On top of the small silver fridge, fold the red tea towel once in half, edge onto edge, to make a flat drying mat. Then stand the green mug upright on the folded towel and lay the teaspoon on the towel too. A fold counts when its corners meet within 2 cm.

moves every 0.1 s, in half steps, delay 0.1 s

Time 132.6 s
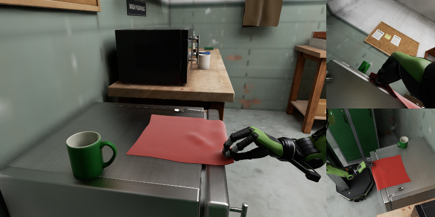C522 R545586374411545500455411501000t515538626i521552626m504552626r487547622e639529362

R494468508500492490500t500513496i499491497
R492468510500490490500
R492470510499490488500
R490472510499490486500
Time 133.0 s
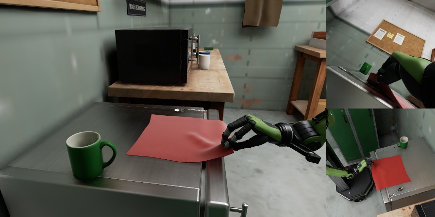C522 R545579376414551494449414499000t515538626i522552626m504552626r487547622e645524368

R489472513499490486500t500514496
R487472513499490486500i499491497
R485470515499490486500t501515496m501495498
R485470513501490484500
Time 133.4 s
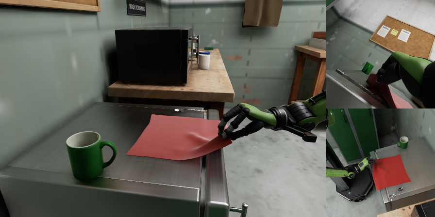C522 R542573379422561487439421495000t515538626i522552626m504553626r487547622e649516380

R483472513501492484500
R479470513503492484500t500515495
R475470513503492484500i498490496
R473470513503494486500
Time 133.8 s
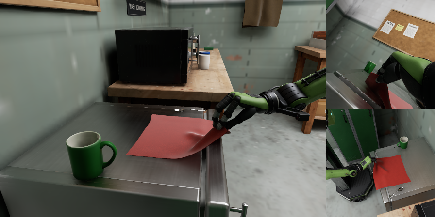C522 R539567381430569483431428490000t516538626i522552626m504553627r487547622e648511389

R471472513503496486500t500516495
R468470511505500486500
R468472511505504486500
R468474511505508486500m500494497
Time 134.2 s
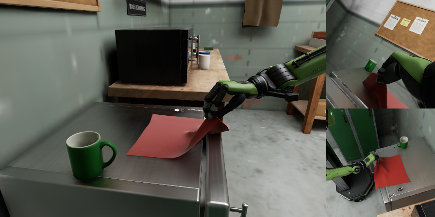C522 R533561385440578484423438486000t515539626i521553626m504553627r487547622e643504401

R468476509503512486500t501516495i499488496
R468478507503516486500
R472484507503520488500
R476486505504522490500
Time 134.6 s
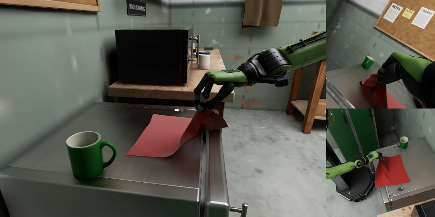C522 R527556387447585492416447493000t515539626i521552626m504553627r487547622e640504404

R480488503502524492500t501517494
R480490503502526492500
R480492503502528492500
R480494505502526490500
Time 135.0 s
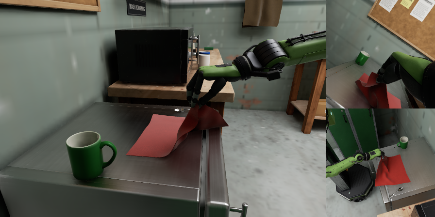C522 R523554388452588500412452506000t515539626i521552626m504553626r487547622e638509400

R478494505502526490500
R476496503500526490500
R474496501499522488500
R482498499500514492500
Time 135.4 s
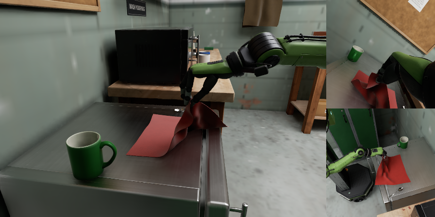C522 R519553390460591509412459523000t515539626i521552626m504553626r487547622e633520391

hold
hold
hold
hold
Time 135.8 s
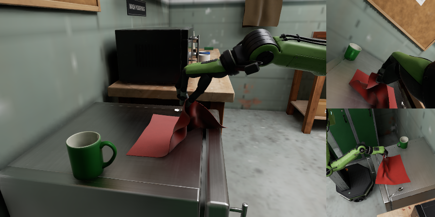C522 R517553390464593511412462528000t515539626i521552626m504553626r487547622e629524386

hold
hold
hold
hold
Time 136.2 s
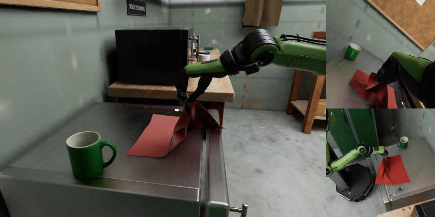C522 R517553390464593511412462528000t515539626i521552626m504553626r487547622e629524386

hold
R492500500500506496500
R482500501500512490500
R476498499497514488500
R474498497497512486500
R472500499497512484500
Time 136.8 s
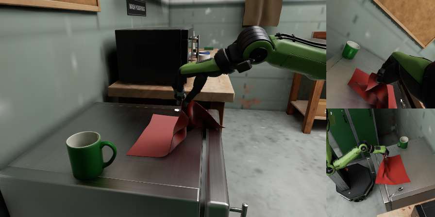C522 R513553390471595512412469535000t515539626i521552626m504553626r487547622e620530380

R470502499495510484500
R470506497495508482500
R468508497495506480500
R466508497495506480500
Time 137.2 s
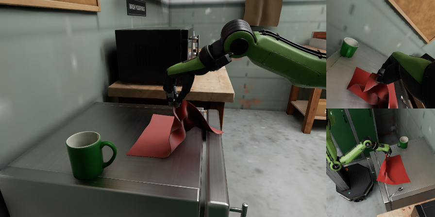C522 R508554389482598511411479542000t515539626i521552626m504552626r487547622e609534375

R464508498493504480500t501518494i499489496
R464510498493502480500
R464514498493500478500
R464516498493498478500
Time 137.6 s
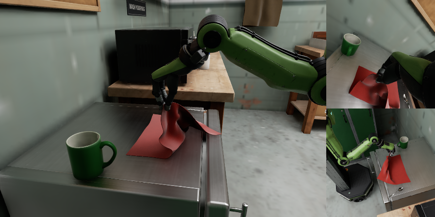C522 R501556389497600507411494545000t516538626i522552626m504552626r487547622e593536371

R464518496493496480500
R464520494493496480500
R466522493493496480500
R468524493493496480500
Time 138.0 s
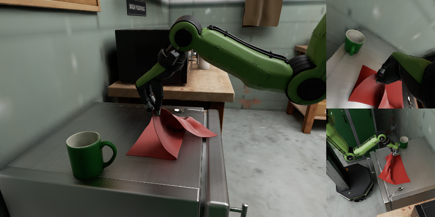C522 R494561387513599502410511543000t516538626i522552626m504552626r487547622e579534368

R470526491491498482500
R472526491491498482500
R474526491491498484500
R474528491491498484500
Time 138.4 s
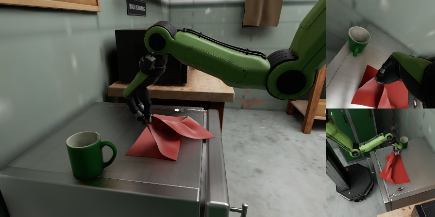C522 R488566386527596497412526540000t516539626i522552626m504552626r487547622e567530366

R474530491493498486500
R478532493493498486500
R482532493493496488500
R484532495496494490500
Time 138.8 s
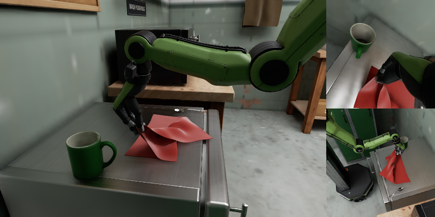C522 R483573384539592491416539536000t515539626i522552626m504552626r487547622e555523365

R486532495496494490500
R488530495498494492500
R488526495498492494500
R494516496
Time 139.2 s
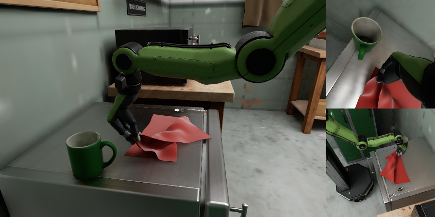C522 R480580382546588491417546531000t515539626i522551626m504552626r487547622e549519365

R498506498
R502502500500500500500
hold
hold
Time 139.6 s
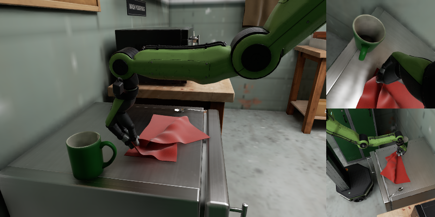C522 R480581382547588491417547529000t515539626i522551626m504552626r487547622e548518365

hold
hold
R498504504500498500500
R494510506500494498500
R492512510502490498500
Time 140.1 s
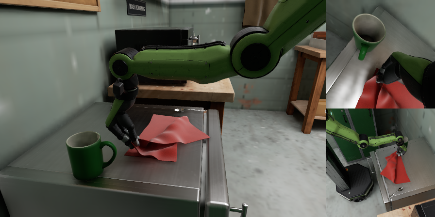C522 R480582383547588492417547528000t515539626i522551626m504552626r487547622e548518365

R493514512502490498500
R497514514502490498500
R497512516502488498500
R499510516502488498500
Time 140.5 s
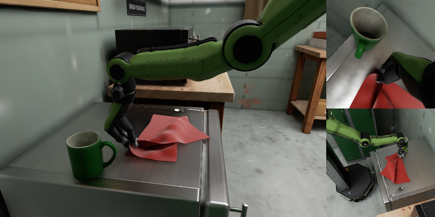C522 R479585385549587496416549522000t515539626i522551626m504551626r487547622e545514366

R501508512502492498500
R500504508
R502502504500498500500
R500500500
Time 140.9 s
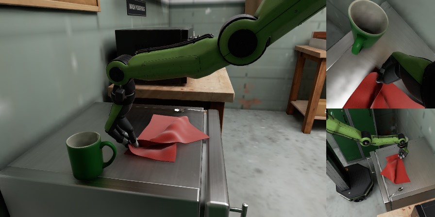C522 R479586388550586500415550518000t515539626i522551626m504551625r487547622e542512367

hold
Rt501517494
Rt501511496i499494498m500500499r500504500
R498498500500500502500t500500498i500507501m500507500r500510500
Rt500493499i499511500m500512500r500514500
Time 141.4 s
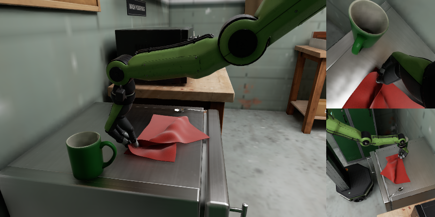C522 R479586388550586500415550518000t515538626i522552626m504551625r487549622e542512367

R498498500500502502500t500492499i499511500m500512501
R492498498500508504500t500492500i500511499m500507500r500508500
R488498499500512506500i500505499
R490498498500508506500t500499500
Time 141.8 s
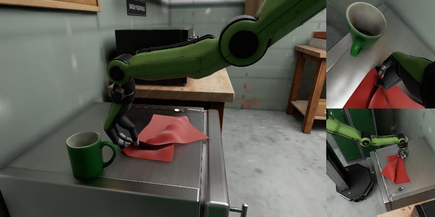C522 R477586388548588498415547522017t515531624i521563626m504563625r487563622e543512367

hold
R500500500500502500500
R500500500
R500500500500500500500
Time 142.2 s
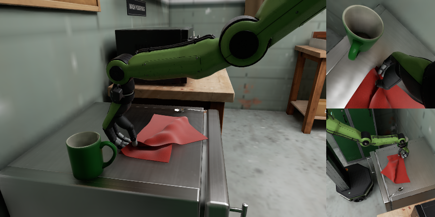C522 R476586387546588497414546524019t515530624i521564625m504564625r487564622e543512367

R500498500
R500492500500506504500
R498484502500512508500
R498478502500516510500
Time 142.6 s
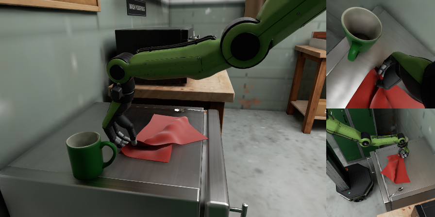C522 R476585387545589496414544527019t515530624i521564625m504564625r487564622e544513367

R496474504501518512500
R492474508503518516500
R493474514503518520500
R495474518505516522500
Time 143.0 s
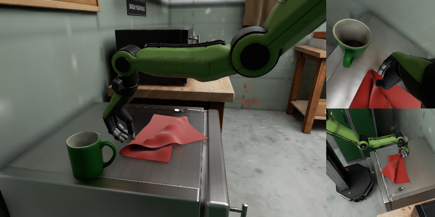C522 R474579389534594492414535538019t515530624i521564625m504564625r487564622e549518367

R501476520505512522500
R503478522505510520500
R505482524505510520500
R505484524507510520500
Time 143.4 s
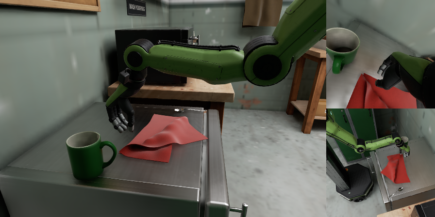C522 R474574393518598493414519547019t515530624i521564625m504564625r487564622e557523368

R505486526507508518500
R505486528507506516500
R505490528505506514500
R507492526505506512500
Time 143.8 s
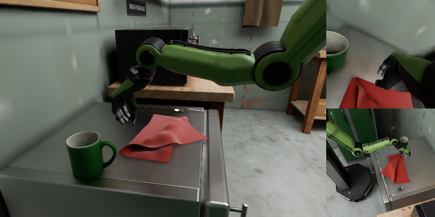C522 R474571399505600497415506553019t515530624i521564625m504564625r487564622e563526371

R505494520504504510500
R503498512
hold
hold
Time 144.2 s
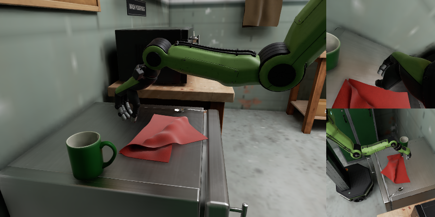C522 R475571403500600499416500555019t515530624i521564625m504564625r487564622e567527373

hold
R506504510500502502500t500496500i500504500m500504500r500504500
R511508520502506502500t500493500i500507500m500507500r500507500
R515512527502506502500t500493500
R515514529502506504500r500504500
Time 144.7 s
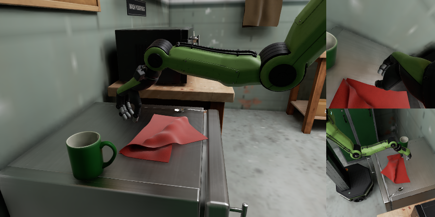C522 R476571405499600500418499557025t515527624i521567625m504567625r487567622e568528374

R517520529502506504500
R515524527502504504500
R515528523502502504500
R515530521502502504500
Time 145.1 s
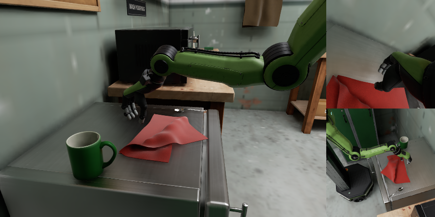C522 R479575411497600502420496560033t515523624i521571625m504571625r487571622e572528377

R513532517502500504500
R511530516502498504500
R510530510502498502500
R510526508502498502500
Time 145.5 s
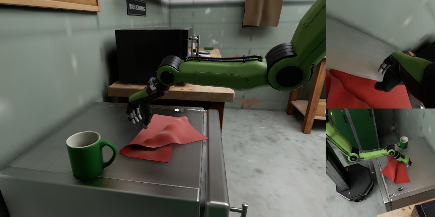C522 R482582415494600504420493560033t515523624i521571625m504571625r487571622e575529378

hold
R502504502
hold
hold
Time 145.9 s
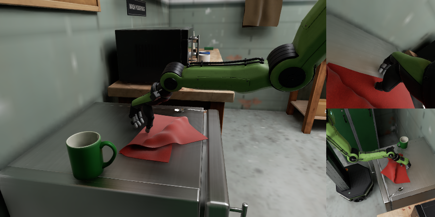C522 R483586416493600505420492559033t515523624i521571625m504571625r487571622e576529378

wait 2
R500500500
R500502500
R500504500
R500504500
R500504498
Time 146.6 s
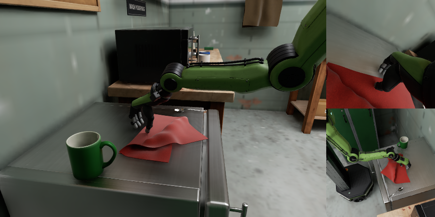C522 R483586416493600505420492559033t515523624i521571625m504571625r487571622e576529378

R500504498
hold
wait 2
R506502500
R512504497
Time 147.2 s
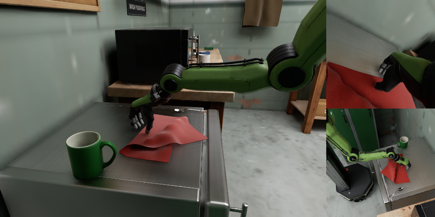C522 R483587416493600505420492559033t515523624i521571625m504571625r487571622e576529378

R518504497
R522504497
R522506497
R522506497t500497500
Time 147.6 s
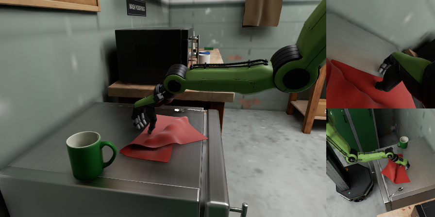C522 R486587415493600505420491559031t515525624i521571625m504571625r487571622e579530378

R522506497
R518506499500502500500
R512504501t499495501
Rt499495501
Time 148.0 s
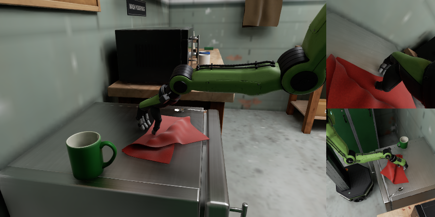C522 R489587414493600505420491560030t516525624i521571625m504571625r487571622e583531378

Rt499494501
hold
hold
R502496502t499495501
R500486502
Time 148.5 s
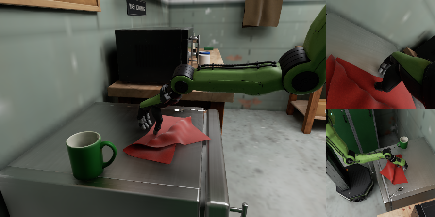C522 R490587414493600505421491560034t515522624i521571625m504571625r487571622e584531378

R498478502500502500500
R498472498t500502500
R504472492t500503499
R511474485
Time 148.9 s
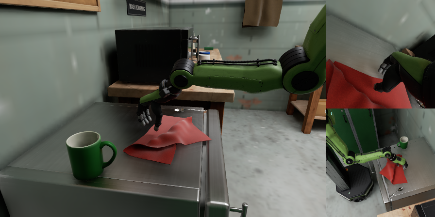C522 R490582414493600505421491561036t515520625i521571625m504571625r487571622e584531379

R517478475500498500500t500502500
R523482467500496500500
R526488465500494500500
R527494467500494500500
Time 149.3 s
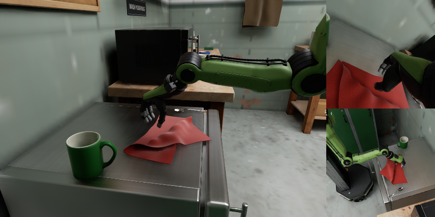C522 R494578409493600505420491559033t515523625i521571625m504571625r487571622e589532378

R515498477
hold
R498502498
hold
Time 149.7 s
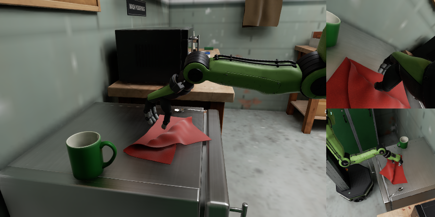C522 R497577405492600505419491558033t515523625i521571625m504571625r487571622e593533377

hold
hold
R513504483500496500500
R525508469500492500500
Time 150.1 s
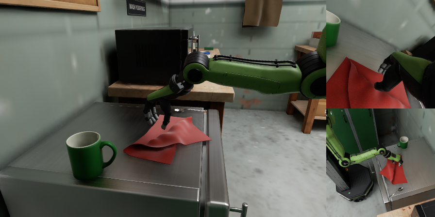C522 R497577405492600505419491557033t515523625i521571625m504571625r487571622e593533377

R525512469500492500500
R519512475500494500500
R511518483500494500500
R508524490
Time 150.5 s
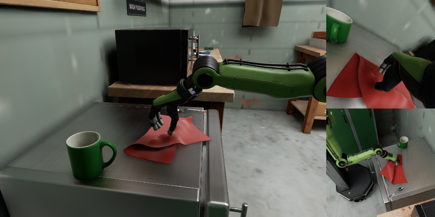C522 R501580399492600504416491553033t515523625i521571625m504571625r487571622e599535374

R504526494500496500500
R502524498
R500514500
hold
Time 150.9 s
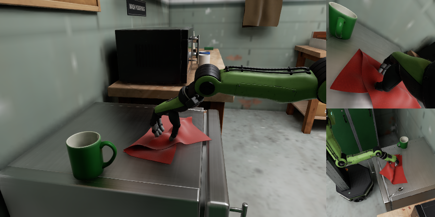C522 R502585398492600504414491551033t515523625i521571625m504571625r487571622e600535372

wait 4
R500502500
hold
R500502500
R500502500
Rt500499499
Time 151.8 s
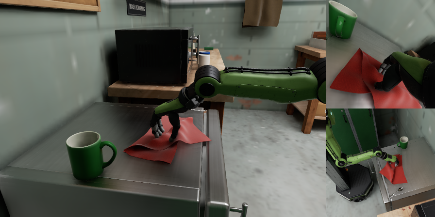C522 R502585398492600504414491551032t515523625i521571625m504571625r487571622e600535372

R500502500
hold
Rt500499500
hold
Rt500501500i500499500r500494500
Rt500505500i500496500m500498500
R504500500t501510499i500494499m500497499
R508502498t501508499r500498500
